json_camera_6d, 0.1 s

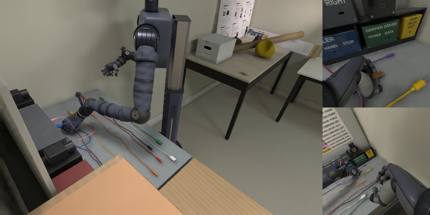R -349 -210 1309, 1 92 -40, -100 -2 -8, 13, tips 17 27 107, 17 67 108, 6 43 74, -10 40 66, -21 39 59. L -535 112 1130, -40 50 77, 69 -39 61, 7, tips 18 -30 106, 18 -61 108, 6 -44 74, -10 -40 66, -22 -39 59. Base. Camera 786, 6 -81 -59
{"right": {"position": [-0.349, -0.210, 1.309], "rotation": [0.079, -0.400, -0.913, -0.997, -0.022, -0.076], "gripper": 0.013, "thumb": [0.017, 0.027, 0.107], "index": [0.017, 0.067, 0.108], "middle": [0.006, 0.043, 0.074], "ring": [-0.010, 0.040, 0.066], "little": [-0.021, 0.039, 0.059]}, "left": {"position": [-0.535, 0.112, 1.130], "rotation": [-0.608, -0.772, 0.185, 0.686, -0.393, 0.613], "gripper": 0.007, "thumb": [0.018, -0.030, 0.106], "index": [0.018, -0.061, 0.108], "middle": [0.006, -0.044, 0.074], "ring": [-0.010, -0.040, 0.066], "little": [-0.022, -0.039, 0.059]}, "base": [0.000, 0.000, 0.000]}

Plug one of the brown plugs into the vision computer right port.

{"right": {"position": [-0.350, -0.209, 1.309], "rotation": [0.078, -0.400, -0.913, -0.997, -0.021, -0.076], "gripper": 0.013, "thumb": [0.017, 0.027, 0.107], "index": [0.018, 0.068, 0.108], "middle": [0.006, 0.044, 0.074], "ring": [-0.010, 0.040, 0.066], "little": [-0.021, 0.039, 0.059]}, "left": {"position": [-0.535, 0.113, 1.131], "rotation": [-0.608, -0.772, 0.185, 0.686, -0.394, 0.612], "gripper": 0.000, "thumb": [0.018, -0.037, 0.103], "index": [0.019, -0.054, 0.104], "middle": [0.006, -0.044, 0.071], "ring": [-0.010, -0.040, 0.063], "little": [-0.021, -0.039, 0.056]}, "base": [0.000, 0.000, 0.000]}
